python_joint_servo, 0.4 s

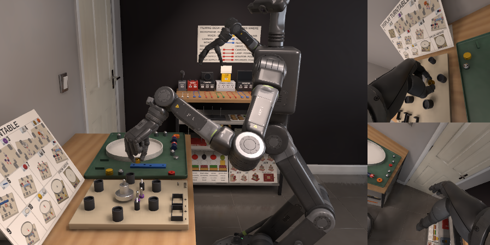R joints 80 88 -37 135 -88 95 -133, 305 -330 353, 0 0 -100, 100 0 0, 96, tips 15 -12 123, 21 106 124, 4 106 125, -13 107 122, -28 104 102. L joints 10 50 5 114 25 -96 50, 419 468 114, 0 0 -100, -74 -67 0, 6, tips 16 -30 124, 16 -58 125, 6 -45 63, -10 -42 56, -22 -41 51. Torso joints 360. Base. Camera 40 1368 524, 23 -93 -28, -97 -24 1
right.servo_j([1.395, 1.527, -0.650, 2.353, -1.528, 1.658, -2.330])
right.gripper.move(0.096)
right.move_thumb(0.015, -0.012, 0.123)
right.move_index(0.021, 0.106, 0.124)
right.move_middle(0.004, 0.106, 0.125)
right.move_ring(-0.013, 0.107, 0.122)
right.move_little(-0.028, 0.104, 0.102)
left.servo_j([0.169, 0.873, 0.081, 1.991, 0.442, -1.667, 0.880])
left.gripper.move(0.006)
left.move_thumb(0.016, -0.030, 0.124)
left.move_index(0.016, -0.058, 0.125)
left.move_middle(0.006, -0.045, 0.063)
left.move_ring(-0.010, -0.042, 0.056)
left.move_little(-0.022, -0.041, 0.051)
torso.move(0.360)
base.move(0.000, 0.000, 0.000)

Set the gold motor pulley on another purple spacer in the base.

right.servo_j([1.395, 1.526, -0.650, 2.353, -1.529, 1.660, -2.330])
left.servo_j([-0.051, 0.910, 0.332, 1.994, 0.490, -1.615, 0.841])
left.gripper.move(0.000)
left.move_thumb(0.017, -0.042, 0.121)
left.move_index(0.018, -0.047, 0.122)
left.move_little(-0.021, -0.041, 0.051)
